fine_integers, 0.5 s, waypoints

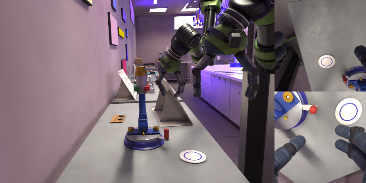R 470 93 252, 2 0 -100, -71 70 -2, 42, tips 0 -30 145, 12 29 146, -12 29 147. L 487 461 321, 0 0 -100, 88 -47 0, 99, tips 0 59 145, 12 -57 147, -12 -57 147. Base. Camera 791 873 415, -22 -96 -18, -97 23 -4
46959,9300,25162,-12090,28836,-164,4162,0,-2983,14525,1152,2908,14645,-1151,2869,14654,48697,46050,32053,26913,16134,-23,9905,0,5894,14528,1151,-5726,14697,-1152,-5715,14696,0,0,0

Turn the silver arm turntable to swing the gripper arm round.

47441,7347,14869,-9206,30064,-15,4187,0,-2989,14520,1151,2928,14644,-1151,2911,14640,48745,46072,32015,26912,16135,-28,9949,0,5915,14562,1152,-5764,14692,-1152,-5754,14690,-17,16,1
